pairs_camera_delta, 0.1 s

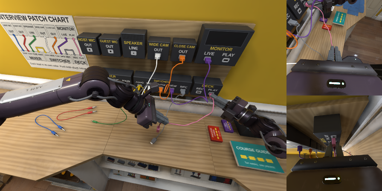R 333 11 594, -63 -54 56, 0 72 70, 11. L 82 95 472, 74 48 47, 1 69 -72, 2. Base. Head -2 44. Camera 657, 0 -72 -70

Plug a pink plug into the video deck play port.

R: position x=+0 y=-2 z=+2 rotation rx=+0.0 ry=+0.1 rz=+0.0 grip=-11 | L: position x=+0 y=+0 z=+0 grip=-2 | base forward=+0 left=+0 turn_left=+0.0
